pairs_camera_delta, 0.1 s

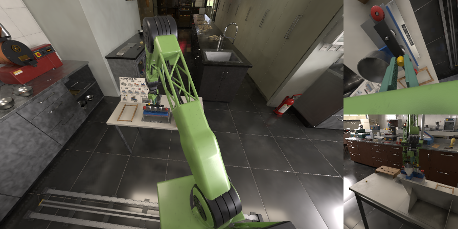R -163 -101 1102, 0 69 72, -35 68 -65, 16. Base. Camera 938, 0 -69 -72

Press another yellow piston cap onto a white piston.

position x=+1 y=+1 z=+3 grip=-10 | base forward=+0 left=+0 turn_left=+0.0
